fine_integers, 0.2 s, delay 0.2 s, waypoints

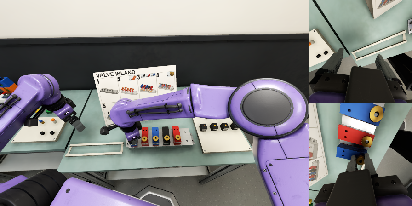R 330 173 82, 0 0 -100, -73 -69 0, 24. L 311 437 148, 0 0 -100, -32 -95 0, 92. Base. Head 14 49. Camera 126 19 601, 64 16 -75, 25 -97 0
33008,17257,8177,28827,-12450,57,2375,31124,43653,14785,-30971,5097,-10,9178,0,0,0,2488,8484

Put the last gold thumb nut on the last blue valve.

32908,17305,7969,27325,-15454,54,1391,31153,43679,14748,-31007,4975,74,9178,2,2,9,2453,8485
